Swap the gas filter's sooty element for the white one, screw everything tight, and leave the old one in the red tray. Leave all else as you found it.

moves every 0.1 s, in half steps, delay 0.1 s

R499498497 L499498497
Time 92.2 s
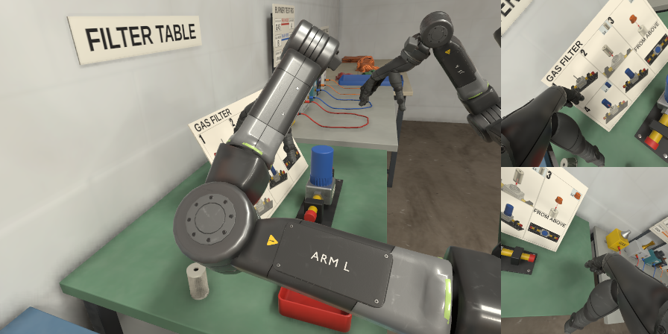C525 R593554467499600500428499570096t515488623i521606624m504606625r487607622l472604602e661565448 L506556396499600500572501431096t515512623i521394624m504394625r487393622l472396602e488554323

B500496505
B500486517
B500473533
B501460549
B502451560
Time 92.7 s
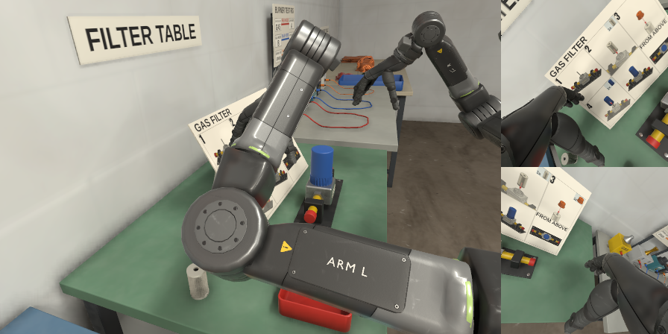C525 R588554469499600500424499565096t515488623i521606624m504606625r487607622l472604602e659565454 L505556393499600500577501436096t515512623i521394624m504394625r487393622l472396602e491554321

B503444568
B503443569
R498496496 B503445568
B503452560
B502461549
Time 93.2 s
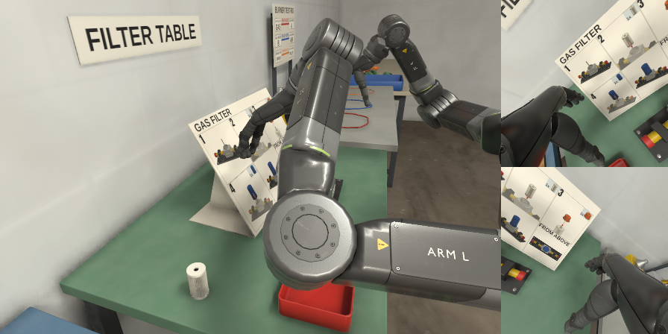C525 R569555484499600499410500543096t515488623i521606624m504606625r487607622l472604602e639565487 L509556389499600500590501457096t515512623i521394624m504394625r487393622l472396602e515554314

B501473533
B500487516
hold
hold
hold
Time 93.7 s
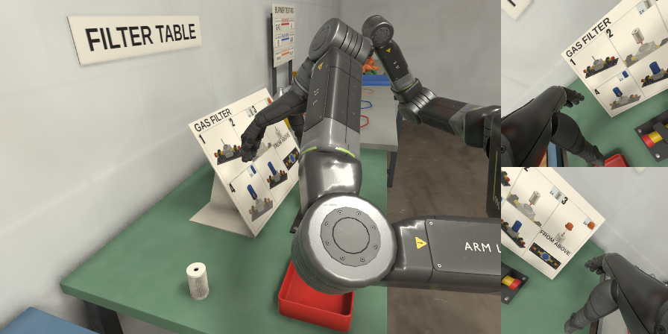C525 R564554485499600500407499538096t515488623i521606624m504606625r487607622l472604602e633565494 L509556386499600500593501463096t515512623i521394624m504394625r487393622l472396602e520554312

hold
hold
hold
hold
L501498494
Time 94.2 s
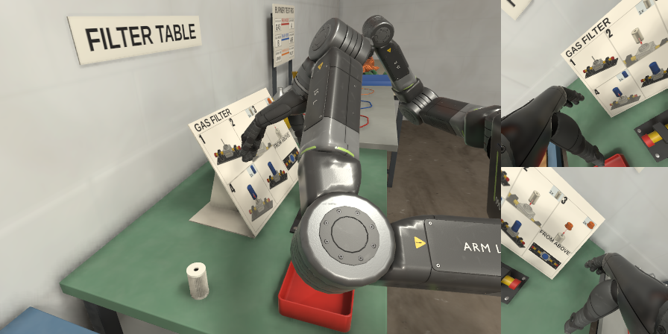C525 R564554486499600499407499538096t515488623i521606624m504606625r487607622l472604602e634565494 L510556387499600500593501463096t515512623i521394624m504394625r487393622l472396602e520554313

hold
hold
hold
Ri501500500r500495501
Rm501500500r500472499l501485506
Ri502500500m502500500r501440477l505454502
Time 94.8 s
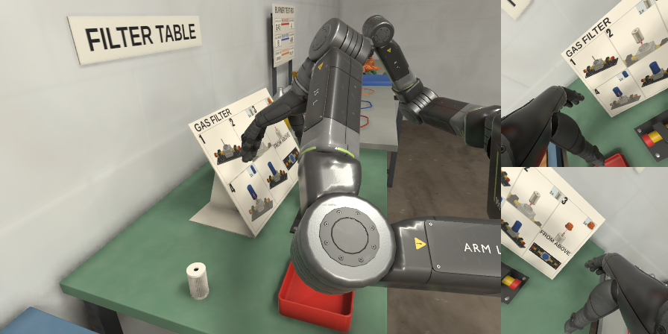C525 R564554485499600499407499538096t515488623i522605624m504606625r487604622l472604602e634565494 L510556387499600500593501463096t515512623i521394624m504394625r487393622l472396602e520554313

Rr502441452l507437478
Rr505466447l506452454
Rr503492468l504481457
Rr500499492
Rr500500498l501500496
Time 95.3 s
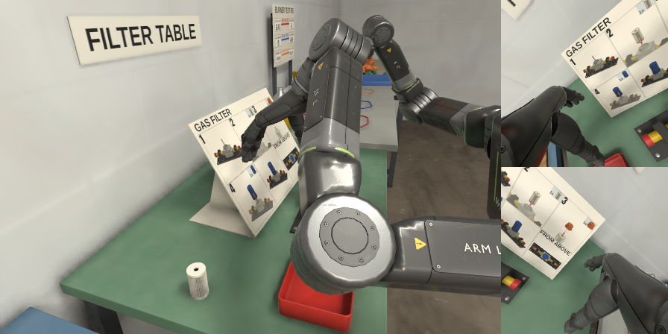C525 R564554485499600499407499538096t515488623i523606624m506606625r491540569l478538564e634565494 L510556387499600500593501463096t515512623i521394624m504394625r487393622l472396602e520554313

R499498491500504500500t500504501i501493501m500496500r499500497l501500498 L499498488
R493500473500516500500t500510501i501492501m500490500e492488499 L497498468500502500500e500492463
R487500455500528500500t500511501i500493501m500489500e483478497 L494498443500504500500e503482429
R485500444500536500500t500506500i500495500m500495500e473472497 L491498415500506500500e511474391
R483502441500540500500t500502500i500498500e467468494 L489500399500508500500e522472373
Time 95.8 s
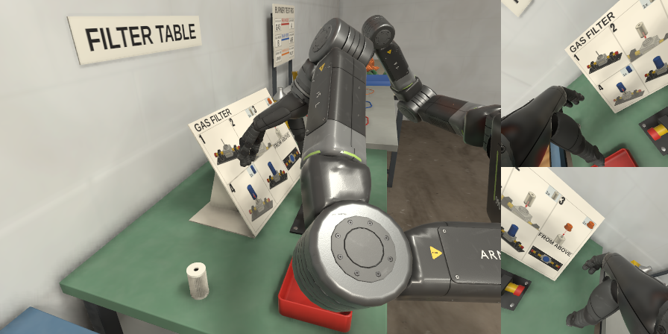C525 R562555478499600499415500553083t515499624i524597626m506596625r490540566l479539560e631561493 L508556378499600499592501461096t515512623i521394624m504394625r487393622l472396602e521551300

R481504442500540500500t500509501i500494500m500496500r500501499l500501498e473450493 L488500393500508500500e535470367
R479502444500540500500t500501500i500499500m500498500r500501500l500500499e481432491 L490496404502508499500e540480380
R482504447500538500500e481424487 L494498423502506499500e532496418
R482506447500538500500r500500501l500500501e476422480 L496498449500504500500e520508449
R483508448500540500500e473420475 L497500475e509504479
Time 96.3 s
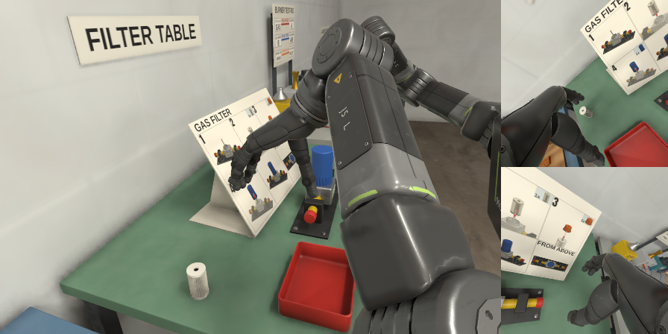C525 R556556465499600500435499576078t515501624i524594626m506594625r490541566l479539559e626549491 L506556357499600500590501456096t515512623i521394624m504394625r487393622l472396602e528547277

R483508448500540500500e470418468
R483506446500540500500e466420463
R484504443500540500500e457424454
R485502444500540500500e457430450
R484504447500540500500e456436445 L502498499
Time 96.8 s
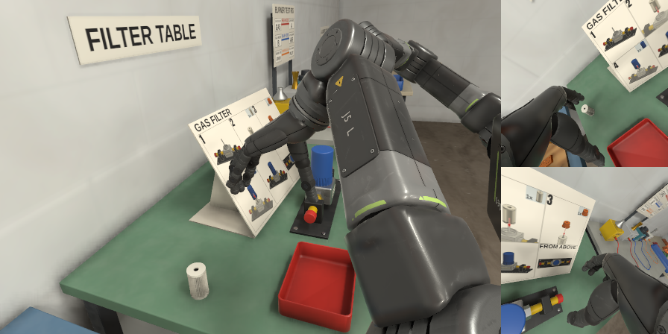C525 R551558451499600501466499594079t515500624i524594626m506594625r490540566l478539560e618529483 L506556355499600500589501455096t515512623i521394624m504394625r487393622l472396602e530547274

R481504450498538501500e455446444
R481502450498538501500e454450439
R483504448500540500500e452456436
R482504447500540500500e452462433
R482506444500540500500e452468429
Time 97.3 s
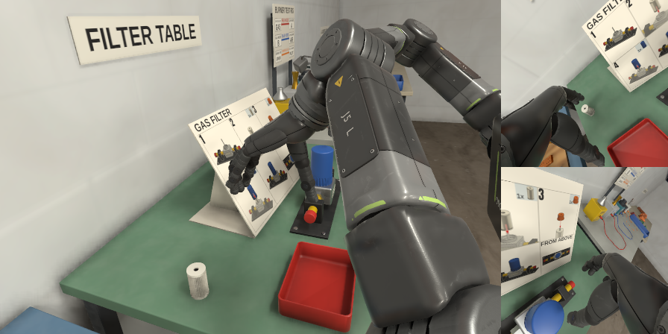C525 R545560438499600501500499600079t515500624i524594626m506594625r490541566l478539560e606515468 L506556355499600500589501455096t515512623i521394624m504394625r487393622l472396602e530547274

R483506446500536500500e459470429
R487504450500534500500e466472431
R491502460500528500500e475478444
R498500480e488488469
R501498494498504501500
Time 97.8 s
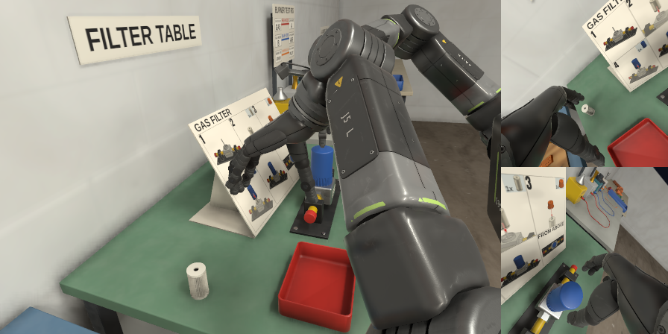C525 R540561426500600502529499596079t515500624i524594626m506594625r490541566l478539560e597507451 L505556355499600500589501455096t515512623i521394624m504394625r487393622l472396602e529547274

hold
hold
hold
hold
hold
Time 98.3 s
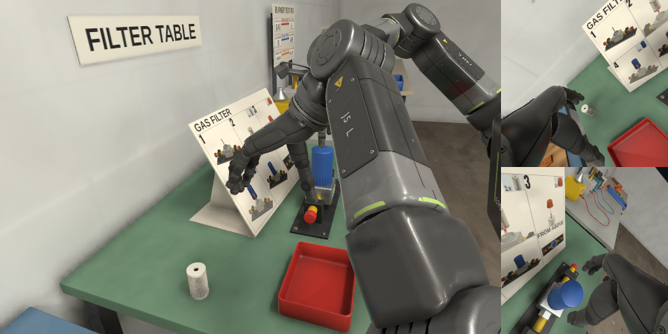C525 R540561426499600501529499596079t515500624i524594626m506594625r490541566l478539560e597507449 L506556355499600500589501455096t515512623i521394624m504394625r487393622l472396602e529548274

R504498502 L506496501
hold
R504496502
hold
hold
R503522500t500503500i500499500m501498500e499498496
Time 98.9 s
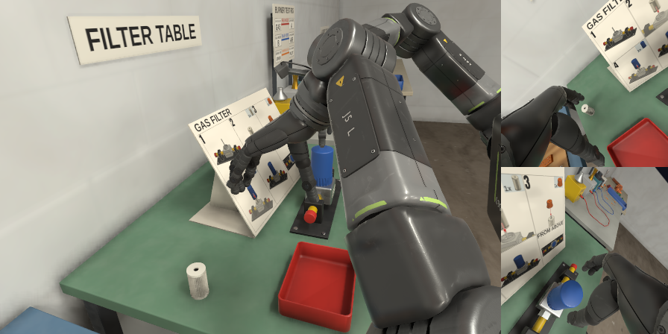C525 R540561426499600501529499596079t515500624i524594626m506594625r490541566l478539560e597507450 L506556355499600500589501455096t515512623i521394624m504394625r487393622l472396602e529547274

R503544500t500506500i500496500m501495500e496498491
R502554499t500505500m500495500e490504493
R502548499t500501500i500499500m499500500
R502528499t500507500i500497500m500497500r500500499l501500499
R503510500t500501500i500498500m500498500r500499500l501500500
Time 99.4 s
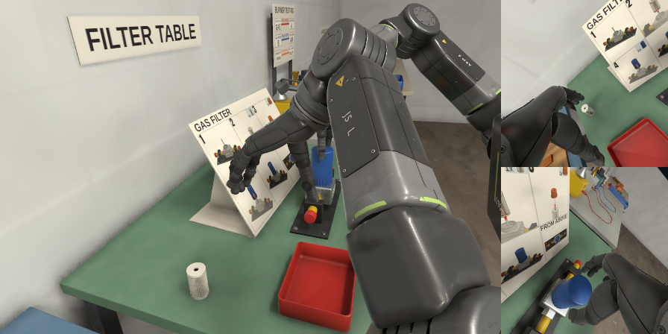C525 R540571426499600501529499596071t515504624i524590626m506590625r490541566l478539560e595507449 L506556355499600500589501455096t515512623i521394624m504394625r487393622l472396602e529547274

Rt500505500
Rt500498500
Rt500498500
R502498499t500505500i500495500m500495500r500501500
R500498497t500505500
R500498497500498500500m500495500
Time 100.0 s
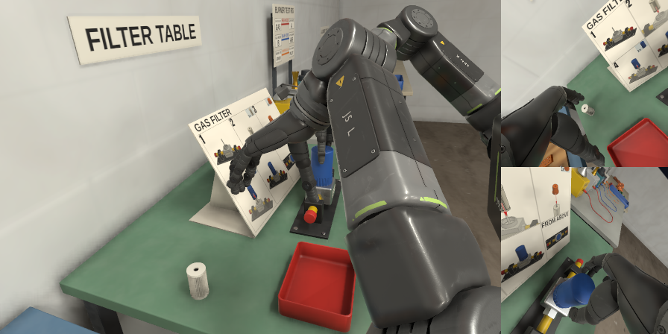C525 R540572425499600501529499596062t515509624i524586626m506586625r490540566l479539560e595508448 L506556355499600500589501455096t515512623i521394624m504394625r487393622l472396602e529547274

Rt500504500i500495500m500495500
R503500500500498500500t500504500i500495500m500495500
R502500503500498500500t500504500i500495500m500495500
R502498503500494500500t500504500i500501500m501500500
R503498500500492500500t500499500i500500499m500499500
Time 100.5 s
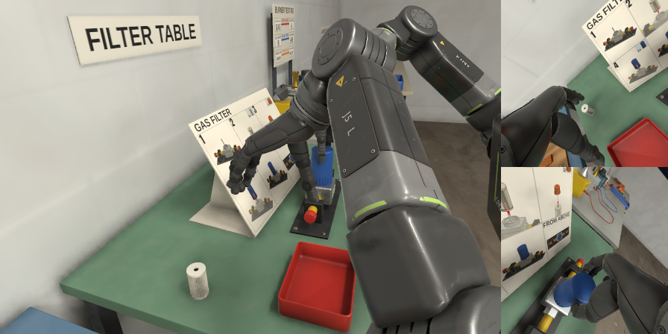C525 R540572425500600501528499596051t515514624i524581626m506580625r490540566l479539560e595508448 L506556355499600500589501455096t515512623i521394624m504394625r487393622l472396602e529547274

R503498500500484500500t501515498i499493499m500493498r500500498l500500499e512490499
R503498500500472500500t502530493i499483498m499484496r500500497l500500497e522478496
R504498502500450503500t503541486i498478496m499479493
R501496502498422501500m500480494r500500497l501500497e544490537
R501496502498402501500t499541485i499476495m501480493r500500497l501501498e549510566
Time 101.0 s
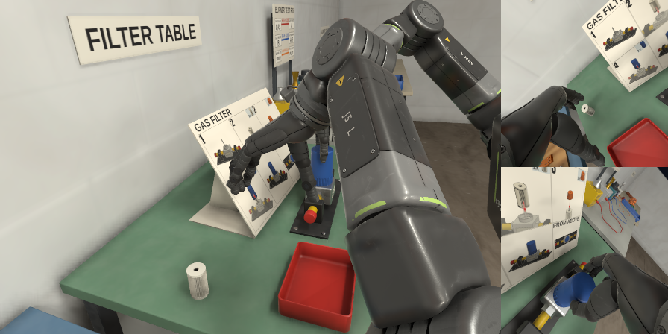C525 R541572425500600501507499600046t519518624i523580625m505577625r490540564l479539557e599505449 L506556355499600500589501455096t515512623i521394624m504394625r487393622l472396602e529547274

R498496501500394500500t496540486m502480494l501501498
R497496500498394501500r500500497l500500498
R499496498498394501500l500500498
R500496497498394501500e564552582
R500498497500394503500t506541485r500501497l500501498
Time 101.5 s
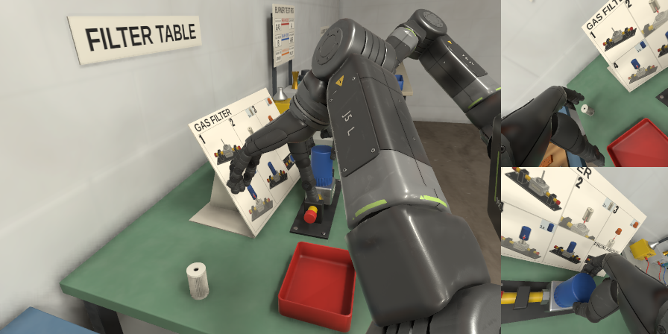C525 R542572426500600500422500562046t512518624i524579625m506578625r490540560l479540554e615514472 L506556355499600500589501455096t515512623i521394624m504394625r487393622l472396602e529547274

R502498496500396500500 L502496499
R502498496500396500500e544564555
R501498494500398500500t508541485m499478493r500501499l500501499
R501498494498400501500e506582540
R501498494497416500500e488582531
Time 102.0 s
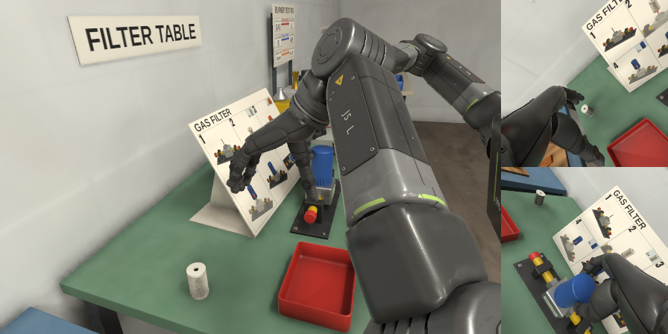C525 R543572427499600500403499478046t511517624i524578625m506578625r490541557l478541552e624531486 L506556356499600500589501455096t515512623i521394624m504394625r487393622l472396602e529547274

R502498496497452500500t509542485i498479496m500479493r499501499l500500499
hold
hold
hold
Rt506535490i498483497m500484495
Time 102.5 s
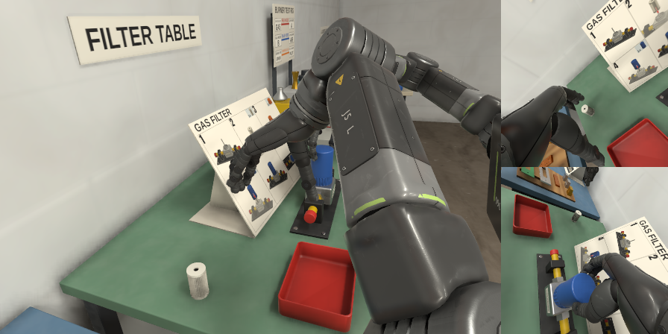C525 R543572428499600499413499450046t514517624i524578625m506577625r490542556l478542551e623537488 L506556355499600500589501455096t515512623i521394624m504394625r487393622l472396602e529547274

R503498493500504497500t502514498i499493499m500494499
R503498493500508497500t500499500i500501500m500501500
R504498492500514500500t500499500m500501500
R504500495500532500500t501499500i500502500m500502500
R503500498499554498500t502499500i500503500m500502500
R503500498500580497500t502496500i500505500m500505500r500500501l500500501
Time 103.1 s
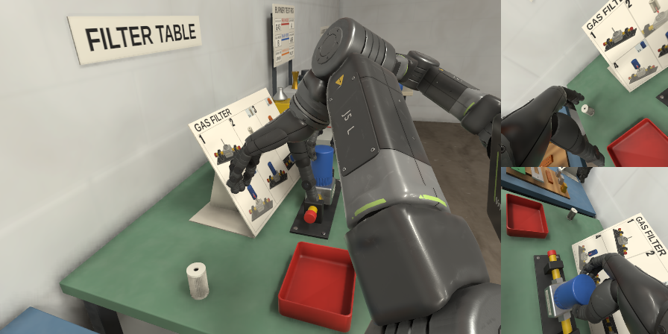C525 R543572427499600499407499464052t512513624i524580625m506580625r490542556l478542551e623534487 L506556355499600500589501455096t515512623i521394624m504394625r487393622l472396602e530547274

R503498498502596499500t502490500i500510500m500511500r500500503l500499504
R502498499502606499500t501492500i500508500m501512500r500499504l500499503
R502498499500612500500t501496500i500504500m501506500r500498507l501498505e441432439
R500498500502614499500i500499500m501499500l501500503
R501498502502616499500t500501500m500496500r500500503l500500503
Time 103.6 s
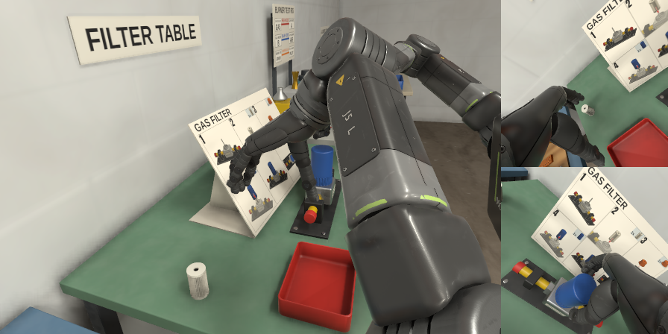C525 R543572425499600498408500539071t514505624i524589625m506592626r490541561l478540555e616523479 L506556355499600500589501455096t515512623i521394624m504394625r487393622l472396602e529547274

R503498500502618499500t500501500r500500502l500500502e425454416
R504498502502616499500r500500502e435452406
R503496500503616498500e452440394
R503496500502616499500l501500501e455454399
R503496500502614499500
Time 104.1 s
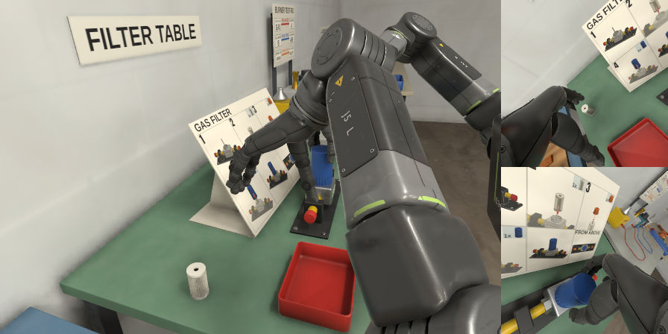C525 R540572425499600500484500599067t515506624i524588625m506588626r490540565l478540558e600509457 L506556355499600500589501455096t515512623i521394624m504394625r487393622l472396602e529547274

R504500502502614499500
R502500503500616500500l500499501e456520463
R501498502500614500500
R503496500500612500500
R506498501500612500500
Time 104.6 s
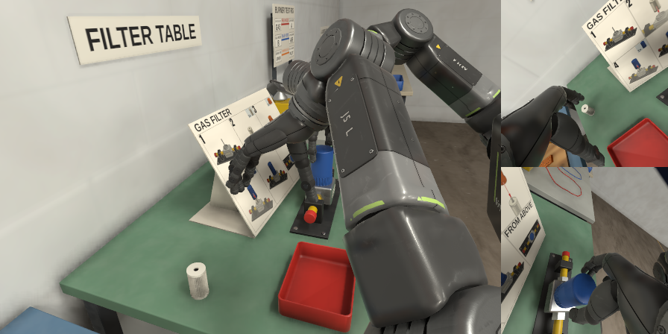C525 R539572427500600501576500565067t515506624i524588625m506588626r490540566l478539559e590510444 L506556355499600500589501455096t515512623i521394624m504394625r487393622l472396602e529547274

R504500502500614500500
R502500503500614500500e500530542
R502498503498614501500
R504498502498614501500
R504498499498614501500e545508566
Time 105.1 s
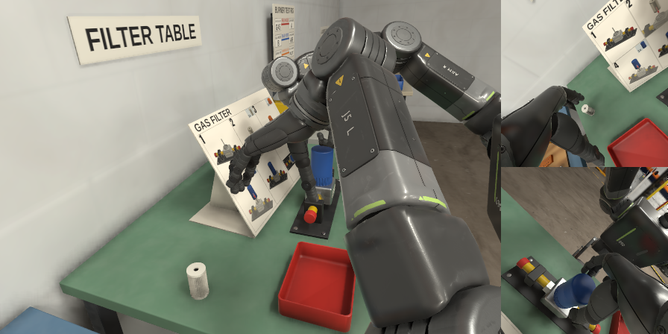C525 R539572429501600501596499472067t515506624i524588625m506588626r490540566l478539560e588516451 L506556355499600500589501455096t515512623i521394624m504394625r487393622l472396602e529547274

R504498499500614500500e559514579
R503498500498614501500e572520586
R501498502500614503500e584508576
R503498500500614503500e591502565
R504498499501616502500e593498554
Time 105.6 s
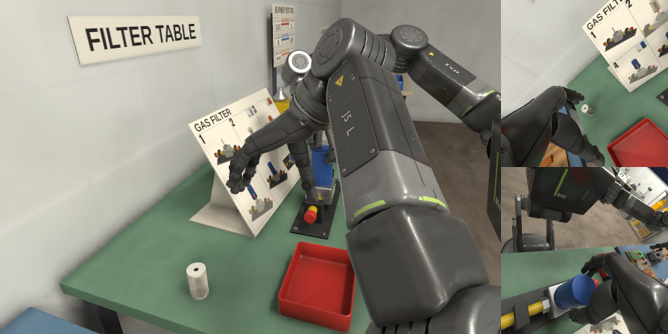C525 R541572430502600500519500402067t515506624i524588625m506588626r490540566l478539560e608518471 L506556355499600500589501455096t515512623i521394624m504394625r487393622l472396602e529547274

R504498499500614503500e594498546
R503496498500610503500e586478520
R502494499500576503500
R503494498500534503500
R502498499
